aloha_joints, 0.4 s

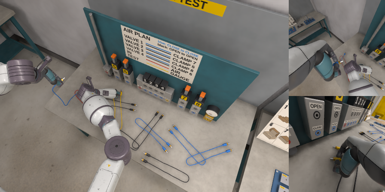R joints 110 -5 -96 61 43 -94 138, 884 182 799, 29 13 -95, 46 -89 2, 1, tips 25 42 133, 27 72 135, 8 54 87. L joints 143 59 -87 116 82 -108 129, 682 286 1180, 19 -31 -93, -33 -91 24, 0, tips 25 -43 134, 28 -69 136, 9 -55 79. Torso joints 378. Base. Camera 468 -347 1949, 40 25 -88, 49 -87 -3
[2.502, 1.027, -1.515, 2.016, 1.428, -1.886, 2.250, 0.00, 0.025, -0.043, 0.134, 0.028, -0.069, 0.136, 0.009, -0.055, 0.079, 1.920, -0.083, -1.680, 1.061, 0.755, -1.640, 2.406, 0.01, 0.025, 0.042, 0.133, 0.027, 0.072, 0.135, 0.008, 0.054, 0.087, 0.378, 0.000, 0.000, 0.000]

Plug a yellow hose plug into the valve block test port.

[2.501, 1.026, -1.515, 2.015, 1.428, -1.885, 2.249, 0.00, 0.025, -0.046, 0.131, 0.028, -0.064, 0.133, 0.009, -0.055, 0.079, 1.918, -0.084, -1.682, 1.056, 0.754, -1.637, 2.405, 0.00, 0.025, 0.044, 0.133, 0.028, 0.069, 0.134, 0.008, 0.054, 0.082, 0.377, 0.000, 0.000, 0.000]
